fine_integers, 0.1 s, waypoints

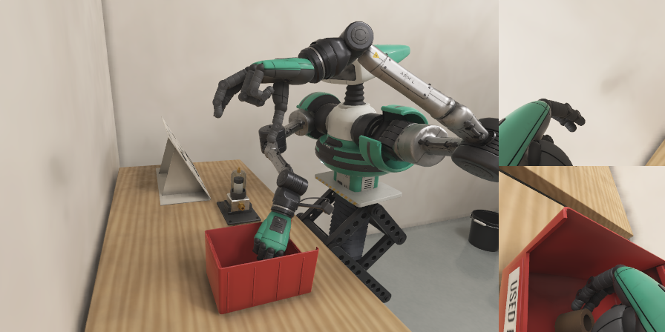R 457 297 37, 15 -12 -98, 58 81 -1, 29, tips 14 22 125, 24 65 125, 6 67 125, -10 43 56, -22 42 51. L 559 372 419, 45 14 -88, -87 28 -40, 85, tips 15 3 124, 24 -97 125, 6 -97 125, -10 -40 66, -22 -39 60. Base. Camera 719 833 511, -32 -89 -33, -94 33 4
45656,29744,3678,9058,28151,-1039,2886,1441,2213,12456,2379,6484,12521,607,6713,12538,-1037,4290,5576,-2195,4153,5113,55938,37221,41910,-16297,21128,-2383,8513,1505,340,12443,2378,-9676,12549,643,-9670,12542,-955,-3990,6583,-2153,-3917,5985,0,0,0

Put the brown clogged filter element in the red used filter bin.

45736,29755,8588,9149,28023,-984,4312,1436,1426,12449,2371,7629,12517,609,7677,12542,-1037,4190,5726,-2195,4053,5363,55955,37217,41907,-16293,21138,-2557,8522,1559,363,12443,2374,-9648,12542,617,-9625,12535,-962,-4026,6520,-2138,-3917,5989,-5,-10,-4
